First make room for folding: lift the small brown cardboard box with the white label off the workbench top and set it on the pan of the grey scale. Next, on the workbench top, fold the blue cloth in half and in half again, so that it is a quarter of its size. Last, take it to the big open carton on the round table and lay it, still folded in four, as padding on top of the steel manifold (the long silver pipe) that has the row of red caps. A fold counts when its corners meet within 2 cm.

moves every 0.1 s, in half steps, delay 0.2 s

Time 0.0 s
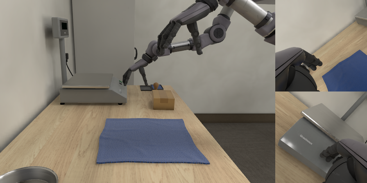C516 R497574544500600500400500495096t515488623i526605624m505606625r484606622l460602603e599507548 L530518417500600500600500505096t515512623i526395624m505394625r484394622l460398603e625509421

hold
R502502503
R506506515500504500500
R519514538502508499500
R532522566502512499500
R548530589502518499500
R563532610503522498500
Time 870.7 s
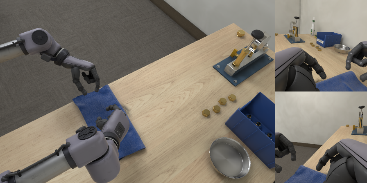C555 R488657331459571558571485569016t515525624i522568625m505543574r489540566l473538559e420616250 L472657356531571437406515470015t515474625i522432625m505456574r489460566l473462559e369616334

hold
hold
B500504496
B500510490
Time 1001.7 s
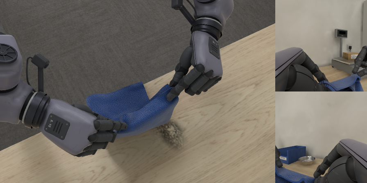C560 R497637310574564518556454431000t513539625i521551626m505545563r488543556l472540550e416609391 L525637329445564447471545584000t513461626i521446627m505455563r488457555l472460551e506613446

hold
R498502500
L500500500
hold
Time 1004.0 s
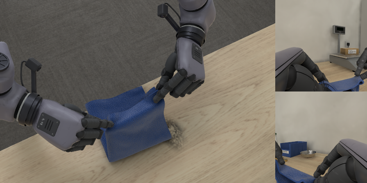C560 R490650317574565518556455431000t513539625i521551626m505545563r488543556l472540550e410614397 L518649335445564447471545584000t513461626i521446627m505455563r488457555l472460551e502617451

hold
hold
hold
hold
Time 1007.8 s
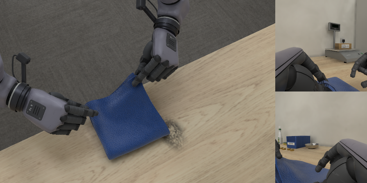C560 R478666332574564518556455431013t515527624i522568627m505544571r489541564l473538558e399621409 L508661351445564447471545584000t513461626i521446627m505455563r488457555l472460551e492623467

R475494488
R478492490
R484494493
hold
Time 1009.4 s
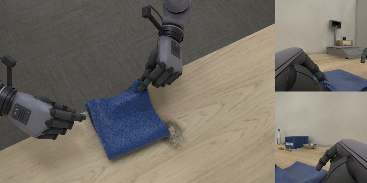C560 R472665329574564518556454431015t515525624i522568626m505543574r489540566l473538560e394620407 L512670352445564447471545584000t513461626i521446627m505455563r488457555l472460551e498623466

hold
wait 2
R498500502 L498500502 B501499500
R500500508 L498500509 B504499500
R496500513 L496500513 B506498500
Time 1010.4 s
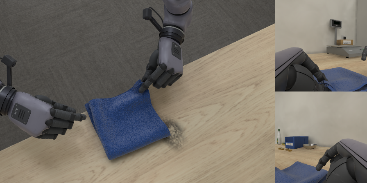C560 R472665329574564518556454431015t515525624i522568626m505543574r489540566l473538560e393621407 L512671353445564447471545584000t513461626i521446627m505455563r488457555l472460551e499623466

R496500531 L494500532 B514495500
R494500532 L494500532 B515495500
R496500531 L496502531 B515495500
R495500529 L495500529 B515496500
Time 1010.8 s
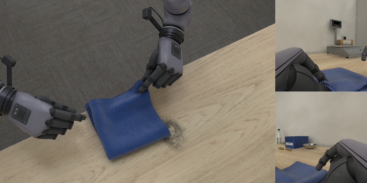C560 R471665329574565518556455431015t515525624i522568626m505543574r489540566l473538560e392623407 L512671353445564447471545584000t513461626i521446627m505455563r488457555l472460551e498625466

R495500529 L495500527 B514496500
R497500525 L497500525 B512496500
R496500521 L496500521 B510496500
R497500515 L497500517 B508497500
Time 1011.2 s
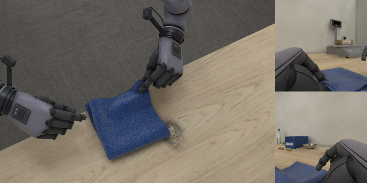C560 R472665329574565518556455431015t515525624i522568626m505543574r489540566l473538560e391624407 L512671353445564447471545584000t513461626i521446627m505455563r488457555l472460551e497626466

R498502513 L498500511 B506499500
R499500506 L499500506
hold
R498500500
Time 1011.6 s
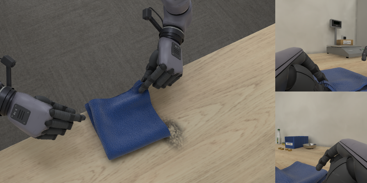C560 R471665329574565518556455431015t515525624i522568626m505543574r489540566l473538560e390625407 L512671352445564447471545584000t513461626i521446627m505455563r488457555l472460551e496626465

hold
hold
hold
R500498500 L500498500
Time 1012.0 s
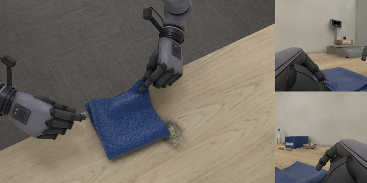C560 R472665329574564518556455431015t515525624i522568626m505543574r489540566l473538560e390625407 L512671353445564447471545584000t513461626i521446627m505455563r488457555l472460551e496626466

Re497516505 Le494516503
Re495528507 Le489528506
Re493536507 Le487536507
Re495532507 Le489532504
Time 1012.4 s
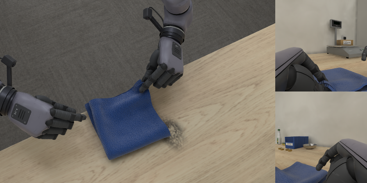C560 R472665329574565518556454431015t515525624i522568626m505543574r489540566l473538560e390625407 L512671353445564447471545584000t513461626i521446627m505455563r488457555l472460551e496627466

R500500500e495530505 Le491528504
R500502500e496520503 L500502500
Re498510500
hold
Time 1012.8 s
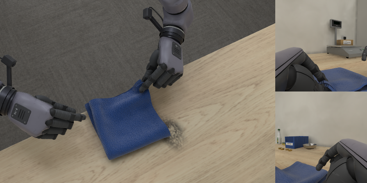C560 R472665329574565518556455431015t515525624i522568626m505543574r489540566l473538560e389632409 L512671353445564447471545584000t513461626i521446627m505455563r488457555l472460551e494634467

hold
R526492489500498500500 L500496498
R551482478500494500500 L499490496
R568476471500492500500 L500486492
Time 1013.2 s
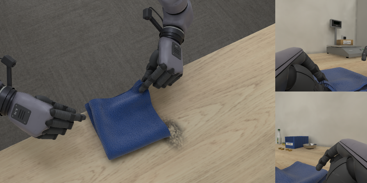C560 R472665329574565518557455431015t515525624i522568626m505543574r489540566l473538560e389634409 L512671353445564447471545584000t513461626i521446627m505455563r488457555l472460551e493635467

R566482473500494500500 L500488492
R570488481500494500500 L497490494
R570494485500494500500 L499490494
R573498488 L499488494
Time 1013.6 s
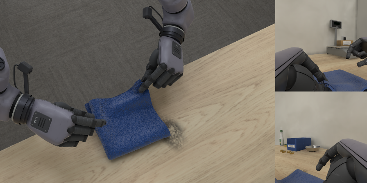C560 R485661324574564522559454434015t515525624i522568626m505543574r489540566l473538560e401633402 L512669351445564447471545584000t513461626i521446627m505455563r488457555l472460551e493635466

R570500491500496500500 L499488494
R572502495500496500500 L499488494
R572504493 L499488492
R572508495500498500500 L499488492
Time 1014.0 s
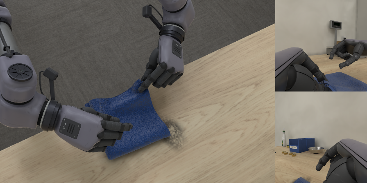C560 R500661322573564525562454436015t515525624i522568626m505543574r489540566l473538560e414630397 L512667350445564447471545584000t513461626i521446627m505455563r488457555l472460551e492635465

R569514497500496502500 L499488494
R566524504 L499488494
R560528505498500500500 L499490494
R538520507
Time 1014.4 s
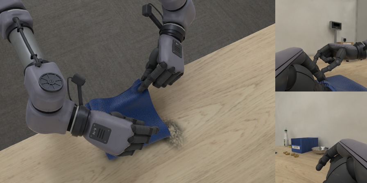C560 R514663321572564527564455437015t515525624i522568626m505543574r489540566l473538560e425626392 L511664349445564447471545584000t513461626i521446627m505455563r488457555l472460551e491634464

L500498500
R500502500
hold
L500500500
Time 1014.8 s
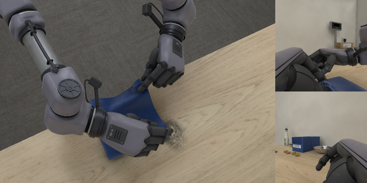C560 R521666322572564526563454438015t515525624i522568626m505543574r489540566l473538560e431622389 L511663348445564447471545584000t513461626i521446627m505455563r488457555l472460551e490634463

hold
hold
hold
L498502502
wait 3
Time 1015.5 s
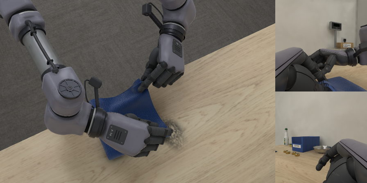C560 R521666322572564526563454437015t515525624i522568626m505543574r489540566l473538560e431622389 L511663348445564447471545584000t513461626i521446627m505455563r488457555l472460551e490634463

R502510502
R503518506
R503520504
R502516500
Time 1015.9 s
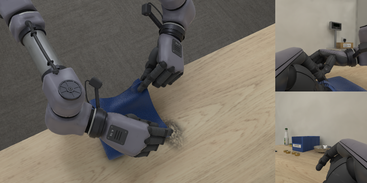C560 R521668322572564526563454437015t515525624i522568626m505543574r489540566l473538560e431622388 L511663349445564447471545584000t513461626i521446627m505455563r488457555l472460551e490634463

R502512498
R501510496
R503508493
R504506489500500502500
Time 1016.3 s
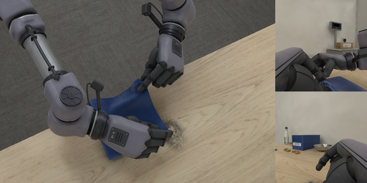C560 R521671322572564526563454437015t515525624i522568626m505543574r489540566l473538560e432621387 L511663348445564447471545584000t513461626i521446627m505455563r488457555l472460551e490634463

R506504489
R504504489
R504502489
R504502489
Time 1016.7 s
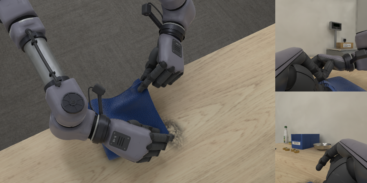C560 R522672320572565526564455437015t515525624i522568626m505543574r489540566l473538560e433619383 L511663349445564447471545584000t513461626i521446627m505455563r488457555l472460551e490634463

hold
hold
L500500500
hold
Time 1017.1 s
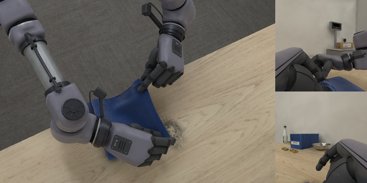C560 R523672318572565526564455437015t515525624i522568626m505543574r489540566l473538560e434616379 L511663348445564447471545584000t513461626i521446627m505455563r488457555l472460551e490634463

R500496500500498500500
R491476498500496500500t499500501
R479454496498494502500 L498502498
R459450500495492507500 L497504496
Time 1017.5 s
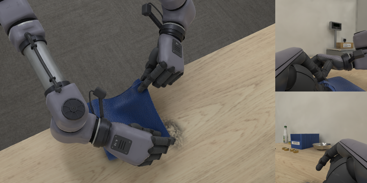C560 R523672318571565527564455438015t515525624i522568626m505543574r489540566l473538560e434616379 L511663348445564447471545584000t513461626i521446627m505455563r488457555l472460551e490634463

R446462506496488511500
R439476513495484515500t500500499 L498502498
R436486518493482518500 L498504498
R435494524493480518500 L498504498
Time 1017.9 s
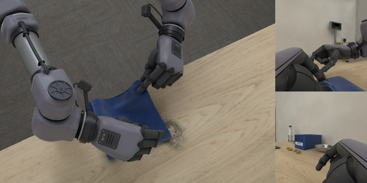C560 R514663319566569530571457444015t515525625i522568626m505543574r489540566l473538560e429622386 L511664348445564447471545584000t513461626i521446627m505455563r488457555l472460551e490634463

R434498529493480518500 L498504498
R436500526493480518500 L499502496
R438500528493478520500 L497504496
R440502529493478520500
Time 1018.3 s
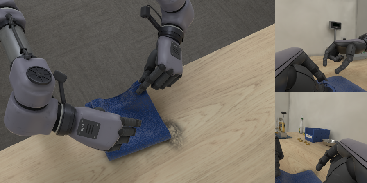C560 R500662324552579533582464456015t515525624i522568626m505543574r489540566l473538560e423626390 L510664348445564447471545584000t513461626i521446627m505455563r488457555l472460551e490634462

R442510535493478520500 L498504498
R451522542493478520500 L498504498
R464528545493478518500
R483520530496486511500 L500500498
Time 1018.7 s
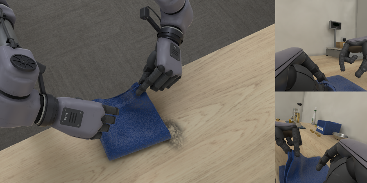C560 R487664331536587535592474470015t515525624i522568626m505543574r489540566l473538560e417628393 L510665347445564447471545584000t513461626i521446627m505455563r488457555l472460551e490634462

hold
R500500500
hold
hold
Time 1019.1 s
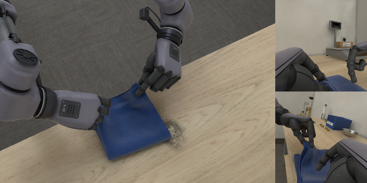C560 R484667336527590535595480478015t515525624i522568626m505543574r489540566l473538560e417630396 L510665347445564447471545584000t513461626i521446627m505455563r488457555l472460551e490634461

R497508505
R494516509
R492524512
R494524511
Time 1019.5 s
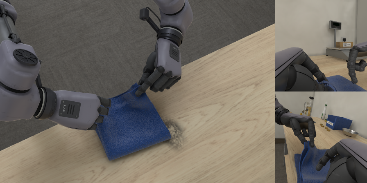C560 R483668337527590535595480478015t515525624i522568626m505543574r489540566l473538560e417630397 L510665347445564447471545584000t513461626i521446627m505455563r488457555l472460551e490634461

R497524507500500502500
R499524504
R500516500
hold
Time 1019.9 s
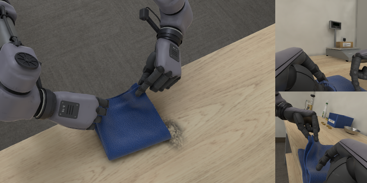C560 R482673339526590536596481478015t515525624i522568626m505543574r489540566l473538560e416630399 L510665347445564447471545584000t513461626i521446627m505455563r488457555l472460551e490634461

hold
hold
R500500500500500498500i500499500
R500502498t500504500i499495500
R497504496
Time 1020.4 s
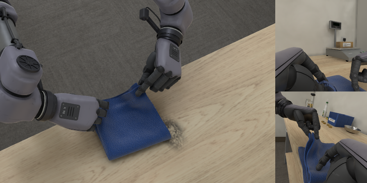C560 R482674338526590536596481478015t515525624i522568626m505543574r489540566l473538560e416630398 L510665347445564447471545584000t513461626i521446627m505455563r488457555l472460551e490634461

R499504496t500504500i499495500
R499502496498500500500t500504500i499494500
R497502496i499494500
R497502496t500503500i499494499
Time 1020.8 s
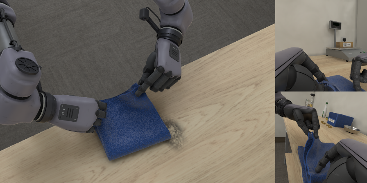C560 R482675338527590535595480478009t515529624i522562626m505543574r489540566l473538560e415630398 L510665347445564447471545584000t513461626i521446627m505455563r488457555l472460551e490634461

R497502496t500504500i499494499
R497502494i499494500
Rt500504500
Rt500504500i499494499
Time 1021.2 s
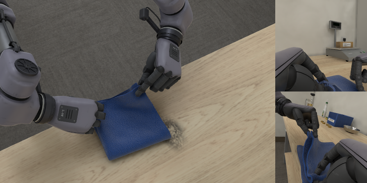C560 R481675337527590535595480478001t515533624i521555625m505543574r489540566l473538560e415630397 L510665347445564447471545584000t513461626i521446627m505455563r488457555l472460551e490634461

R498500498t500505500i499493498
Rt500506500
Rt501507499
Rt501504499i500497499
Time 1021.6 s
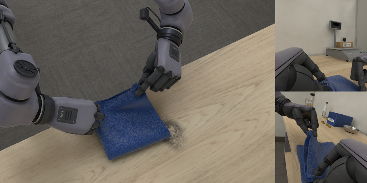C560 R481675336527590535595480478000t514535625i521553626m505543574r489540566l473538560e415630397 L510665347445564447471545584000t513461626i521446627m505455563r488457555l472460551e490634461

Rt501509497i499491497m500500499r500500499l500500499
Rt502513496i499487495m500500497r500500497l500500497
Rt502515495i499484494
Rm500500497r500500497
Rm500500497r500500497l500500498
R500496500m500500497l500500498 L497502496
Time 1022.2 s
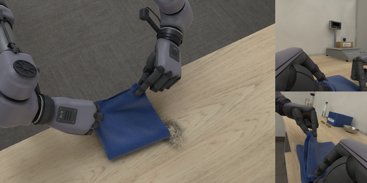C560 R481675336527590535595480478000t514536625i521552626m505543572r489540564l473538557e415630397 L510665347445564447471545584000t513461626i521446627m505455563r488457555l472460551e490634461

R498488498t502516495m500500497r500500497l500500498 L495502495
R495484497m500500497r500500497l500500498 L493500493
R491486498m500500497l500501498 L491500494
R487490496m500500497r500501497l500501498 L490502492
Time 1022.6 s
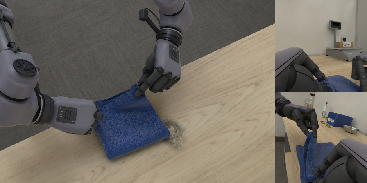C560 R481674336527590535595480478000t514535625i521551626m505543568r489540561l473538555e414630397 L509666346445564447471545584000t513461626i521446627m505455563r488457555l472460551e489634461

R483496497m500500497l500501498 L491502494
R483500497m500501498l500501498 L491502494
R485504497m500501498r500501499 L491504496
R487510498m500501499r500502499l500501499 L493504495
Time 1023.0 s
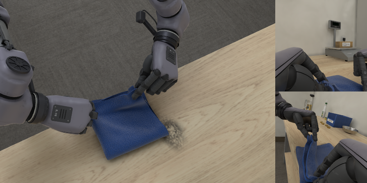C560 R478672336527590535596480478000t514535625i521551626m505543565r488541557l473539553e412630396 L507666345445564447471545584000t513461626i521446627m505455563r488457555l472460551e488633460

R490514500m500501499l500501499 L495506495
hold
R498504500 L498502500
hold
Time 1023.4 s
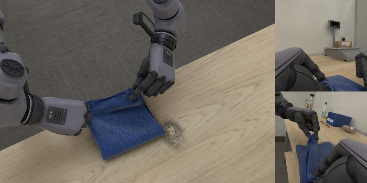C560 R476674335527590535595480478000t514535625i521551626m505545563r488543556l472540551e410631396 L506667344445564447471545584000t513461626i521446627m505455563r488457555l472460551e487633459

hold
R500498500
R500494502t502512496i499490496m500499502r500499502l500500502
R498492502t501503498i500501499m500499507r500498506l500499504
R499494504t501496499i501511500r500498506l501497506
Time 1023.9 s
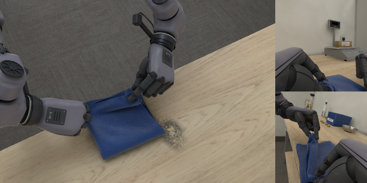C560 R475674335527590535595480478000t514535625i521551626m505545563r488543556l472540551e410631396 L506667344445564447471545584000t513461626i521446627m505455563r488457555l472460551e487633459

R499494504t501495499i501515500m500498508r500499505l501498506
R498492502t501495500i501515499m500500506r500499505l500499505
R496486501i501507499r500499504
R496480499t500499500i500501500m500501502
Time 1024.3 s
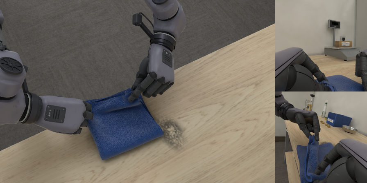C560 R475673336527590535596480478004t515532624i521558626m505543570r489541562l473537557e409631397 L506667344445564447471545584000t513461626i521446627m505455563r488457555l472460551e487633459

R493474497i500498500
R489470494
R491478496i500499500
hold
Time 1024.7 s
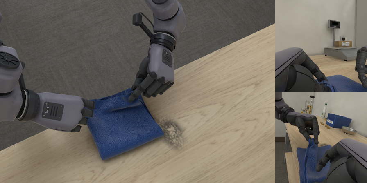C560 R474669336527590535596480478010t515529624i522565625m505544574r489540566l473538559e409631397 L506667344445564447471545584000t513461626i521446627m505455563r488457555l472460551e487633459

hold
hold
R522494490505508493500
R545486479508516486500 L500500502
